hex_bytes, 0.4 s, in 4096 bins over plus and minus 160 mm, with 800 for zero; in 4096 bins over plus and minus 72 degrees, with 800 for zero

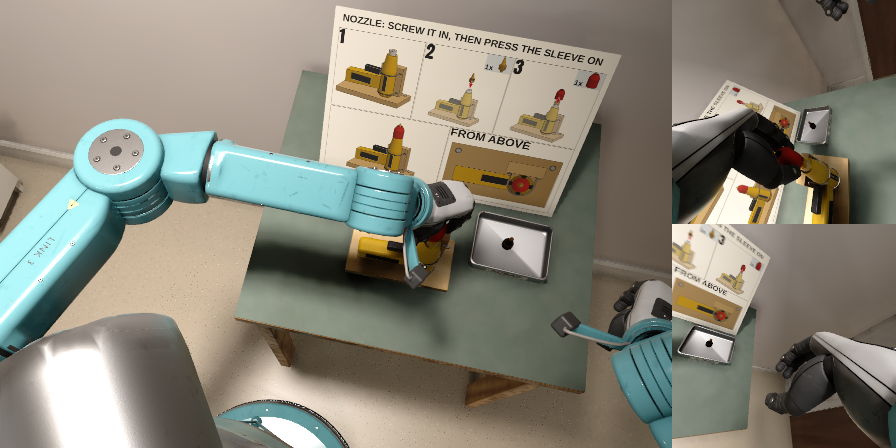R 353 738 150, -1 100 0, 69 0 72, 34, tips 15 22 124, 24 72 125, 6 71 125. L 146 794 299, 0 100 0, -85 0 -53, 19, tips 15 -28 124, 23 -62 125, 6 -62 125. Base. Camera 975, 0 93 36, 100 0 0

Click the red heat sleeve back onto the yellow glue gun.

800800800800800800A558008008008008008008008008008267F188C800800800F42800800800800800800800800800800800800
